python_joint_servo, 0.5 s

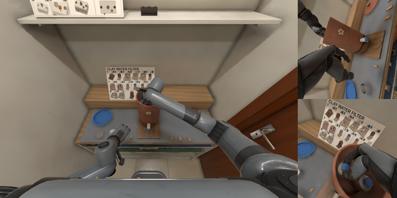R joints 39 25 -51 99 31 -72 64, 571 40 334, -18 27 -95, 98 11 -16, 10, tips 15 25 123, 25 60 127, 6 44 72, -13 40 64. L joints -17 55 -52 130 -34 -52 41, 365 165 253, 34 30 -89, -81 58 -12, 20, tips 17 -21 124, 26 -72 125, 6 -44 74, -13 -40 66. Torso joints 925. Base. Head 0 50. Camera 127 1 876, 64 0 -77, 0 -100 0
right.servo_j([0.681, 0.444, -0.899, 1.728, 0.535, -1.263, 1.122])
right.gripper.move(0.010)
right.move_thumb(0.015, 0.025, 0.123)
right.move_index(0.025, 0.060, 0.127)
right.move_middle(0.006, 0.044, 0.072)
right.move_ring(-0.013, 0.040, 0.064)
left.servo_j([-0.291, 0.953, -0.911, 2.277, -0.595, -0.905, 0.708])
left.gripper.move(0.020)
left.move_thumb(0.017, -0.021, 0.124)
left.move_index(0.026, -0.072, 0.125)
left.move_middle(0.006, -0.044, 0.074)
left.move_ring(-0.013, -0.040, 0.066)
torso.move(0.925)
base.move(0.000, 0.000, 0.000)
head.move(0.000, 0.873)

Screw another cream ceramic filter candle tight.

right.servo_j([0.638, 0.368, -0.924, 1.737, 0.303, -1.430, 1.495])
right.gripper.move(0.000)
right.move_thumb(0.019, 0.043, 0.120)
right.move_index(0.023, 0.040, 0.119)
right.move_middle(0.006, 0.044, 0.068)
right.move_ring(-0.013, 0.040, 0.059)
left.servo_j([-0.290, 0.952, -0.912, 2.276, -0.597, -0.905, 0.708])
left.move_ring(-0.013, -0.041, 0.066)
head.move(0.003, 0.872)
